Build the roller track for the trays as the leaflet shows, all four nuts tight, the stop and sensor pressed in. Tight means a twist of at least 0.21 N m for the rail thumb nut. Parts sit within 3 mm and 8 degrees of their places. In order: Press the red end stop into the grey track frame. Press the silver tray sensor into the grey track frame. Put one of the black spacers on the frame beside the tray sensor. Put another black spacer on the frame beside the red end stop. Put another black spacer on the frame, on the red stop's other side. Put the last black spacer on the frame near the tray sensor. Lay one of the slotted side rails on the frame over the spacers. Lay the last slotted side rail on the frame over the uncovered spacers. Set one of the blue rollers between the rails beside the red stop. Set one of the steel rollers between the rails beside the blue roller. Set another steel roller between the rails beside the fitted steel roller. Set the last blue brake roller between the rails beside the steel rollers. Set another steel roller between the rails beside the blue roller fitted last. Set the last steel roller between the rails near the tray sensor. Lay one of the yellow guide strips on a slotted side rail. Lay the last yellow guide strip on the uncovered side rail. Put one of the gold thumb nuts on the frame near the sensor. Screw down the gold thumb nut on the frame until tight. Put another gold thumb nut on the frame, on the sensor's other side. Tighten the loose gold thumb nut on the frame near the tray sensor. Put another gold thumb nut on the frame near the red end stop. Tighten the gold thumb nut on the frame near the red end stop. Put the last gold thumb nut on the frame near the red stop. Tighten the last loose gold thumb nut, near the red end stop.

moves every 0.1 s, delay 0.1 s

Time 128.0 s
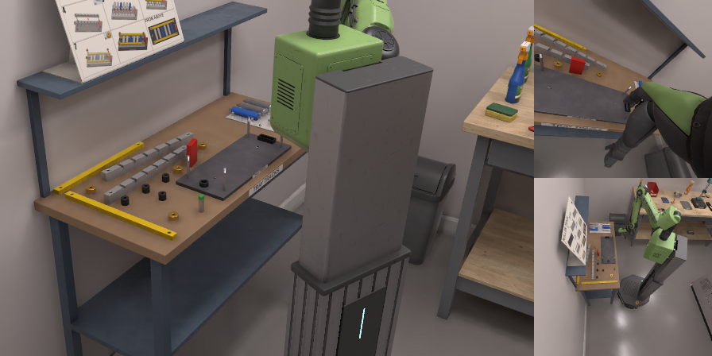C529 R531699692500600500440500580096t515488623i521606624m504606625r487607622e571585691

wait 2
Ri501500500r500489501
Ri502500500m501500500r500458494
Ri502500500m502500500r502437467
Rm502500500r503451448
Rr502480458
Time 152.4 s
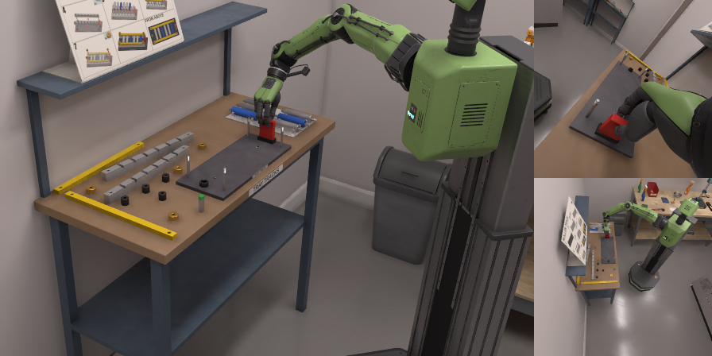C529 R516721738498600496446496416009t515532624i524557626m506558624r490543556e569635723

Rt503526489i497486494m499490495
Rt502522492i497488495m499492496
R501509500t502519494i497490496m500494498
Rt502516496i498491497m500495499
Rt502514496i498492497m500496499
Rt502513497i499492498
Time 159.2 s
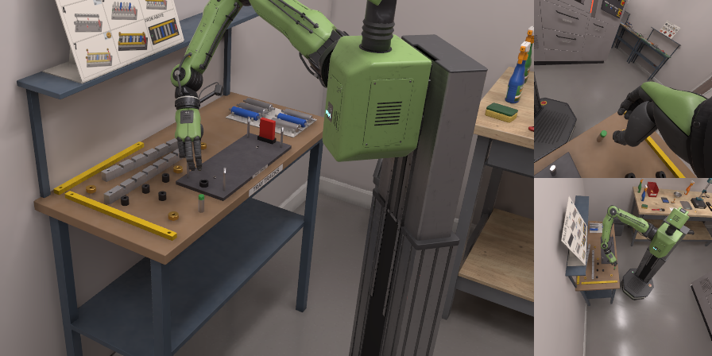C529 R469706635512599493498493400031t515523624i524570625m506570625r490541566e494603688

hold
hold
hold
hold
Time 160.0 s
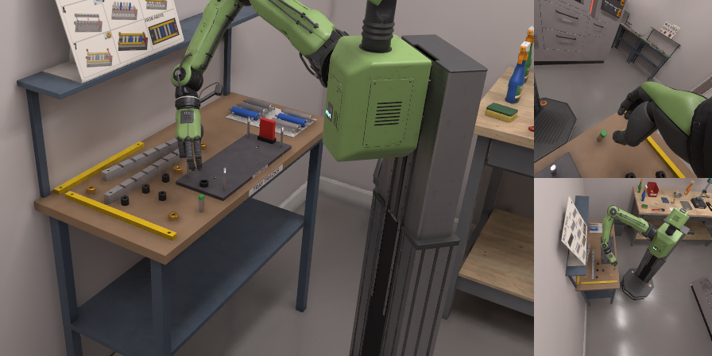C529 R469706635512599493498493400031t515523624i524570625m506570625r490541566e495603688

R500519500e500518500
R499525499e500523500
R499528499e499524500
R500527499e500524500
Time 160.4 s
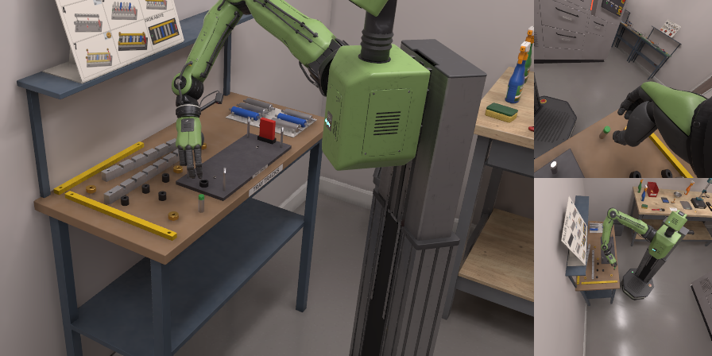C529 R469715635512599493498493400031t515523624i524570625m506570625r490541566e494612689

R500522499e500522500
R499515498e501518500
hold
hold
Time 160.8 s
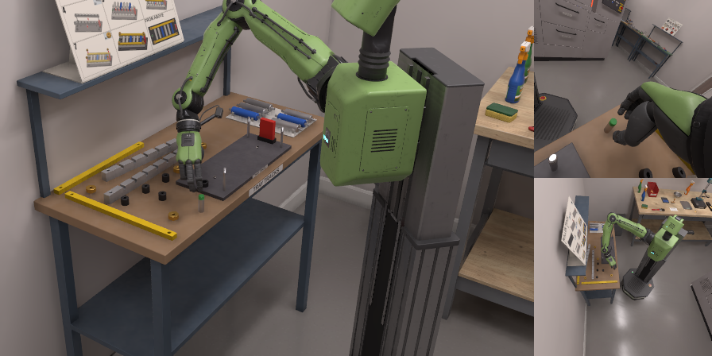C529 R469723635513599493498493400031t515523624i524570625m506570625r490541566e495620688

hold
hold
hold
hold
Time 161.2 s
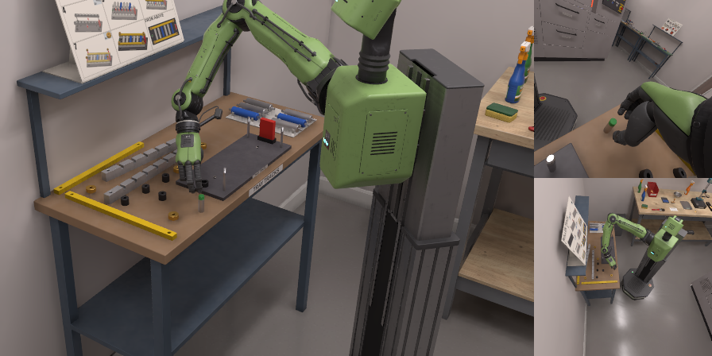C529 R469723635512599493498493400031t515523624i524570625m506570625r490541566e495620688

hold
hold
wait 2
R505504496501501501500
R509508493502502503500
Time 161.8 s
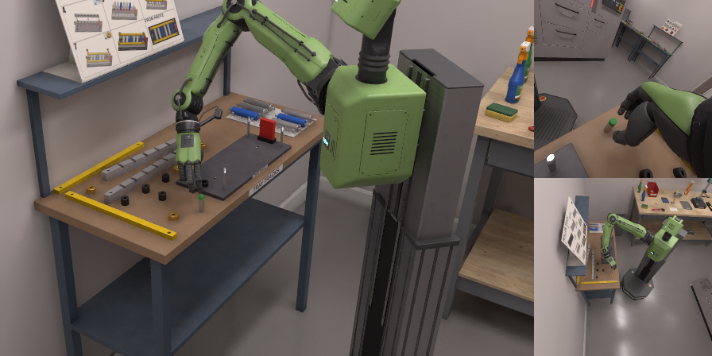C529 R469724635512599493497493400031t515523624i524570625m506570625r490541566e495620688

R509511493502504504500
R505512496503506505500
R503512498503506505500
R502510499503506505500
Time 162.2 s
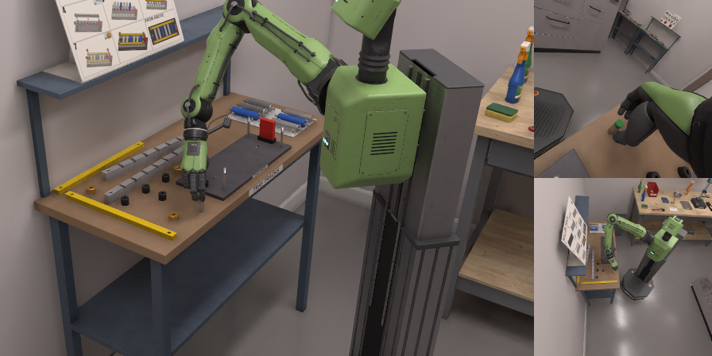C529 R472728633505600497491497400031t515523624i524570625m506570625r490541566e495622690

R501508499503506504500
R501505499502505503500
hold
R500501500
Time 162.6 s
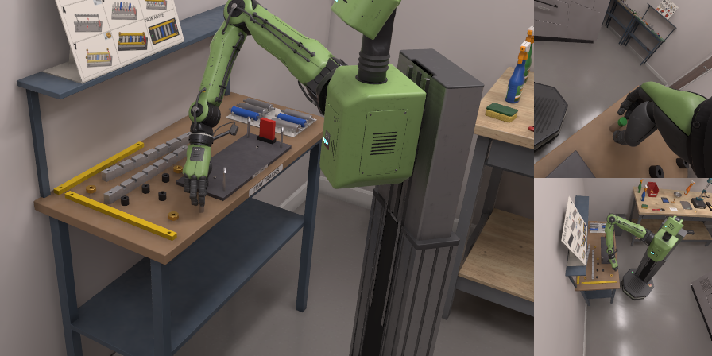C529 R472731632501600500484500401031t515523624i524570625m506570625r490541566e496623691

hold
Rt500505500i500496500m500496500
hold
Rt500505500i500496500m500496500
Rt500504500i500496500m500496500
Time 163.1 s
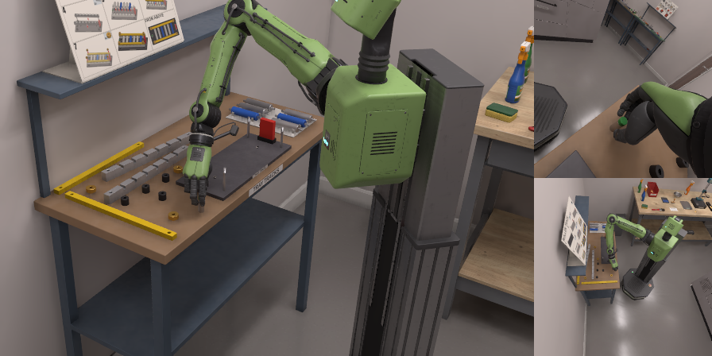C529 R472731633501600500484500401023t515528624i524566625m506567625r490541566e496623691

Rt500504500i500496500
Rt500504500i500496500m500496500
Rt500504500i500495500m500496500
Rt500504500i500495500m500496500
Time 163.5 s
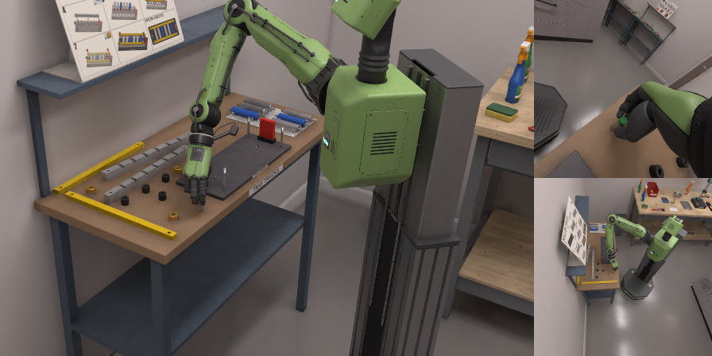C529 R472731633501600500484500401013t515533624i524561625m506562625r490541566e496623691

Rt500504500i500495500m500496500
Rt500499500i500500499m500496501
Ri500501500m500496501
Rt500507498i499496499m500499499
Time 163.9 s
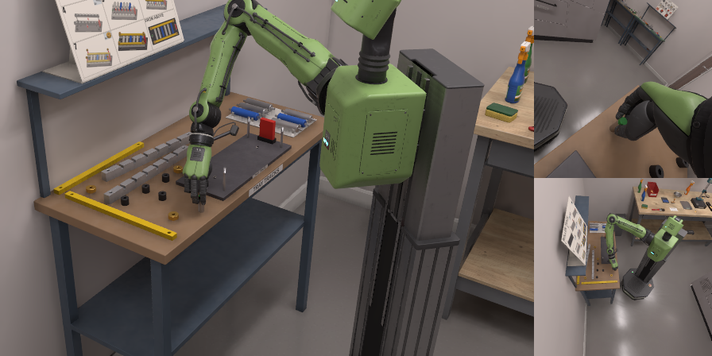C529 R472731633501600500484500401011t515533625i524560625m506558626r490541566e496623691

Rt501517495i499491498m500496497r500500497
hold
Rt502516495i498491497m500494497r500500497
Rt503516494i498490496r500500497
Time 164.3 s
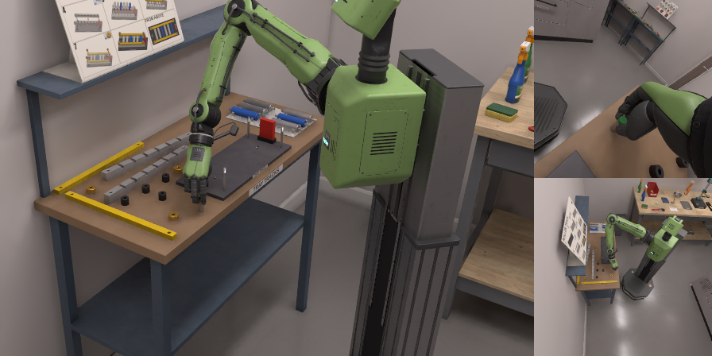C529 R472731633501600500484500401006t514536624i524559626m506558625r490541563e496623691

Rm500493496
Rt503517494r500500497
Ri497489496r500501497
R500498500
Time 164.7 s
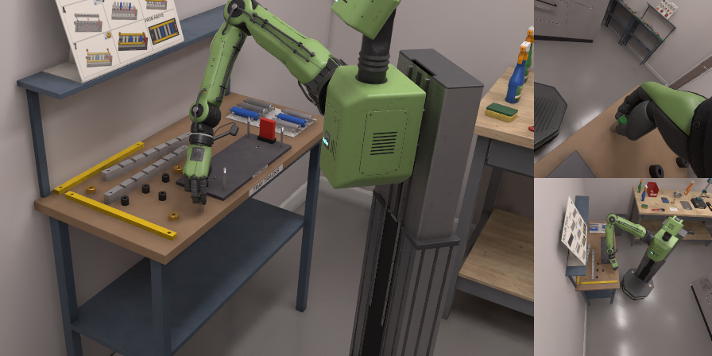C529 R472731633501600500484500401006t515537624i525558625m506558625r490541559e496623691

R500492500t503518493r500501497e500492500
R500484500i497488496m499492496e500484500
R500477499t504519493r500501498e500478500
R501472500i497487495e500475499
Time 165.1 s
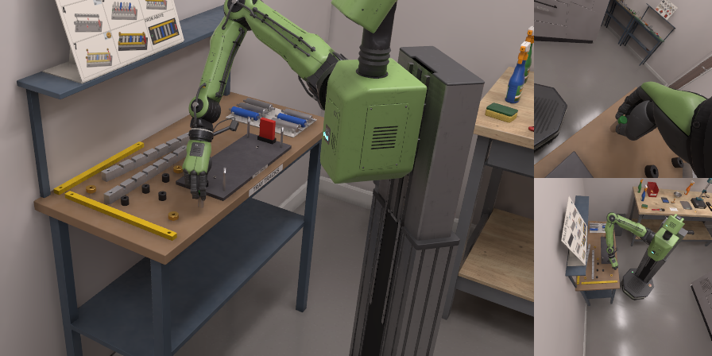C529 R472725632501600500484500401006t515537624i524559626m506558624r490542556e496617691

R501472500e500476499
R501473501t504520492m500492496e500476500
R501475502e500477500
R501476502i497486495e500478500
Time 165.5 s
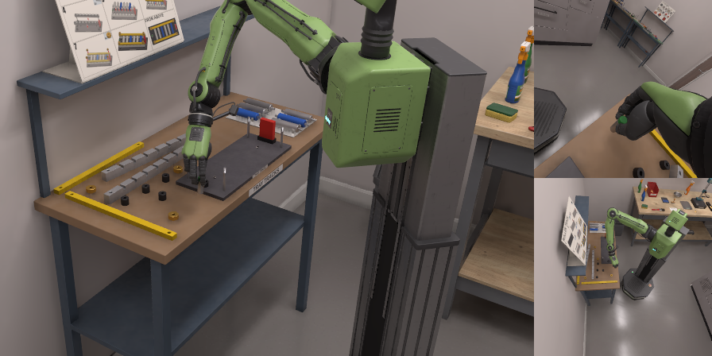C529 R472714632501600499484499401006t515537624i524559626m506557624r490543556e496606691

R502478502t504521492e500479500
R502484502i497486494e500482501
R501492501t504521491i497485494m500491496
hold
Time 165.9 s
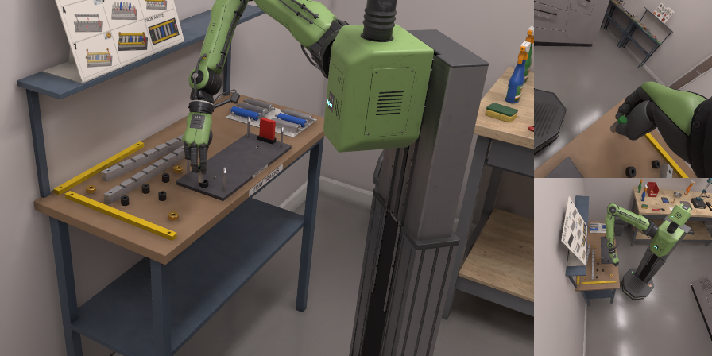C529 R472707633501600500484500401005t515537624i524558626m506557624r490543556e496599691

hold
R494506510499503499500
R490513522498506498500
R488518534497507496500
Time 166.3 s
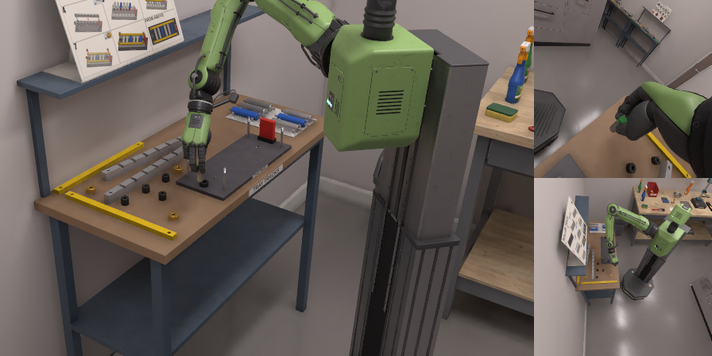C529 R470710637502600498480499402005t515537624i525558626m506557625r490543556e497603694

R488518542496508495500
R489517546495509495500
R492514546495508495500
R497511540496507496500
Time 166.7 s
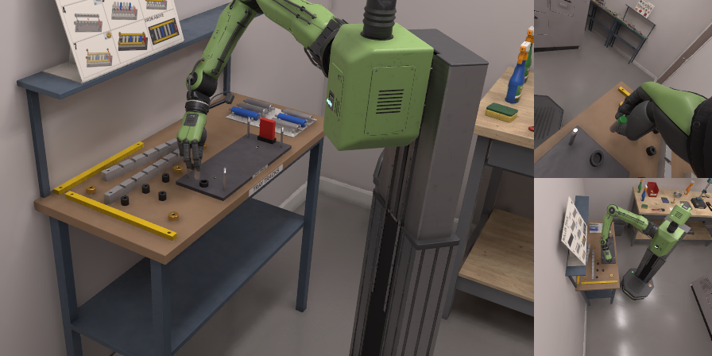C529 R467717656508599490468493406005t515537624i525558626m506557624r490543556e505612702

R501508532497505496500
R502508521499505498500
R501509511502505500500
R501507504
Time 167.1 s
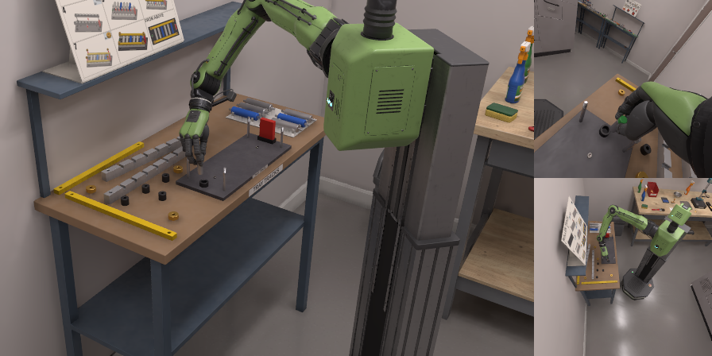C529 R468721666510599487460492409005t515537624i525558626m506557624r490543556e510617705

R500504501502502501500t505521492i496485494
R500502499
R500501499
hold
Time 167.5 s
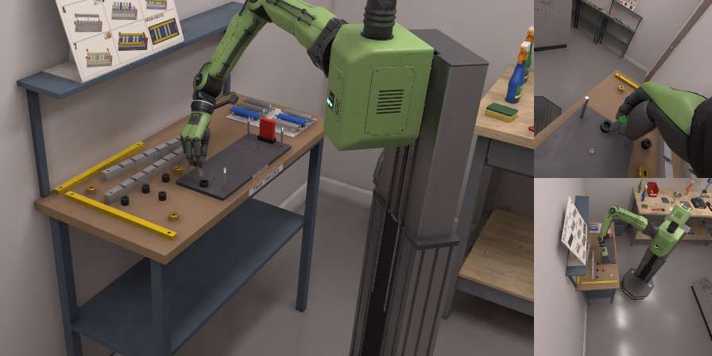C529 R468722666509599488458493409005t515537624i524558626m506557624r490543556e510617705

hold
hold
R504502494500499501500
R508504490500498503500
R508506491501499504500
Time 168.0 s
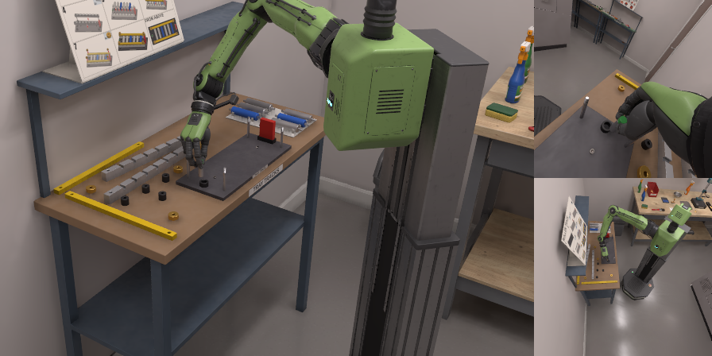C529 R469723665508599488460493409005t515537624i524558626m506557624r490543556e511618705

R505506494501501503500
R503506497502502503500
R501505498502503502500
R501503499502503502500
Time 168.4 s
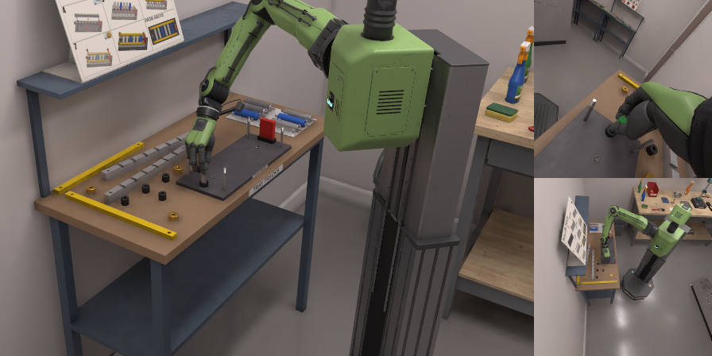C529 R471726662503600491459493409005t516537624i524558626m506557624r490543556e513620707

R501502499
R501501499500501501500
hold
hold
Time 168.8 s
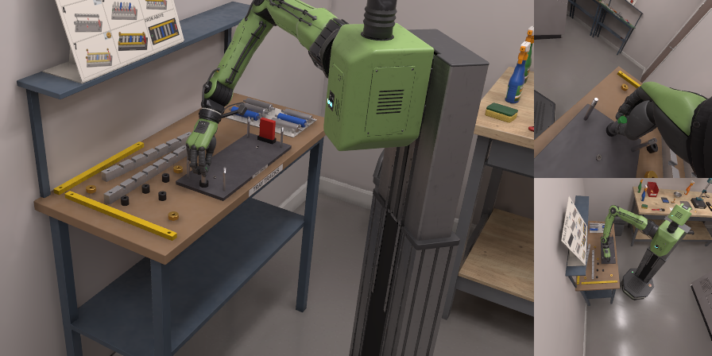C529 R471726662501600492456493410005t516537624i524558626m506556624r490543556e514620707

R500500500
R500504500e499504500
R500510500e499510500
R500513499e499513500
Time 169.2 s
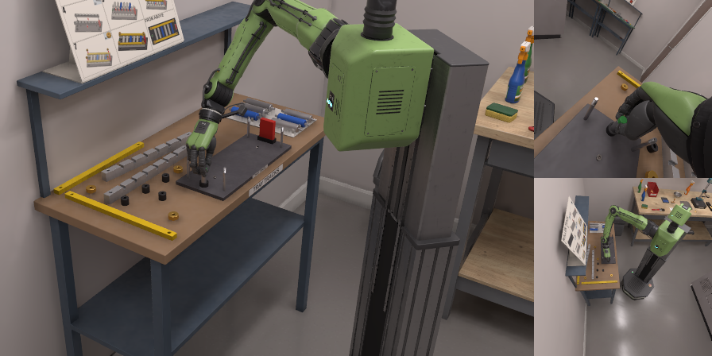C529 R471728662501600492456493410005t516537624i524558626m506556624r490543556e514622707

R500511500t502523491i498487495e499510500
hold
hold
hold
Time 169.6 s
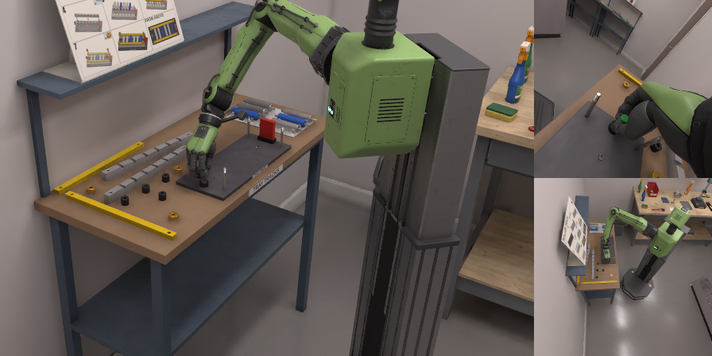C529 R471730662501600492456493410005t516536624i525557625m506554623r490543556e514624707

hold
Rt503528487i496486494m500492496
Rt503530487
Rt503530486i496485494
Rm499491496
hold
R501504500
R501505500
R501507500
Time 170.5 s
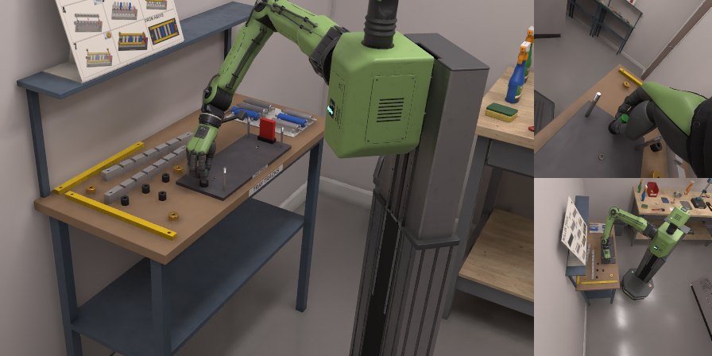C529 R471730662501600492456493410004t516537624i525558625m505553623r490543556e514625707

R501507500
hold
hold
Rt503526489i496486495m500497498
Rt502521492i497488496m501499500
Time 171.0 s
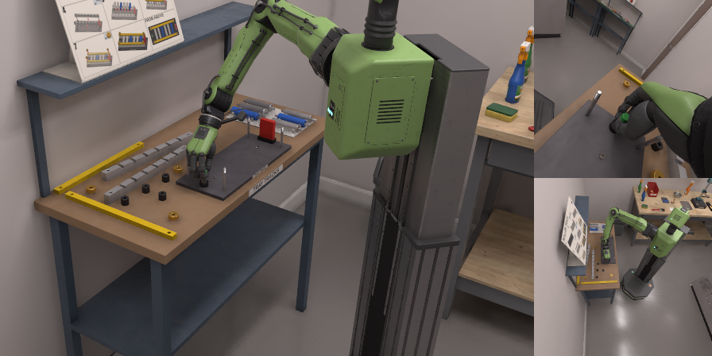C529 R471731662501600492456493410002t515537624i525558626m505551621r490543556e514625707

Rt502518493i497490496m501500500
Rt501515495i497491497m501501501
Rt501514495i497492497m500502501
Rt501513496m500503502
Rt501512497i498493498
R501500500t501511497m500503502
